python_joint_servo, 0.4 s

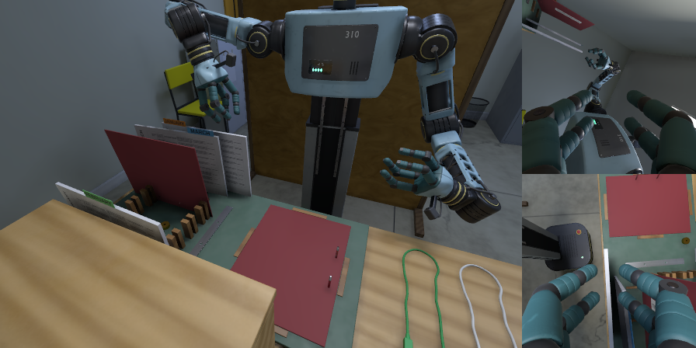R joints -3 104 12 130 -59 71 -134, 364 -241 277, 6 36 -93, 99 -13 2, 23, tips 19 -20 131, 19 19 130, -19 19 130, -19 -19 130. L joints -15 21 9 93 -43 97 -69, 340 186 183, 6 -90 42, 43 41 81, 38, tips 19 28 131, 19 -27 131, -19 -27 131, -19 27 131. Torso joints 746. Base. Camera 918 70 519, -76 -31 -57, -34 94 -5
right.servo_j([-0.050, 1.822, 0.211, 2.262, -1.033, 1.243, -2.337])
right.gripper.move(0.023)
right.move_thumb(0.019, -0.020, 0.131)
right.move_index(0.019, 0.019, 0.130)
right.move_middle(-0.019, 0.019, 0.130)
right.move_ring(-0.019, -0.019, 0.130)
left.servo_j([-0.257, 0.362, 0.155, 1.626, -0.752, 1.687, -1.212])
left.gripper.move(0.038)
left.move_thumb(0.019, 0.028, 0.131)
left.move_index(0.019, -0.027, 0.131)
left.move_middle(-0.019, -0.027, 0.131)
left.move_ring(-0.019, 0.027, 0.131)
torso.move(0.746)
base.move(0.000, 0.000, 0.000)

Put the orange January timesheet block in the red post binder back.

right.servo_j([-0.104, 1.852, 0.228, 2.260, -1.026, 1.234, -2.391])
right.gripper.move(0.030)
right.move_thumb(0.019, -0.023, 0.131)
right.move_index(0.019, 0.023, 0.131)
right.move_middle(-0.019, 0.023, 0.131)
right.move_ring(-0.019, -0.023, 0.131)
left.servo_j([-0.454, 0.321, 0.035, 1.543, -0.625, 1.657, -0.919])
left.gripper.move(0.040)
left.move_thumb(0.019, 0.027, 0.131)
left.move_index(0.019, -0.028, 0.131)
left.move_middle(-0.019, -0.028, 0.131)
left.move_ring(-0.019, 0.028, 0.131)
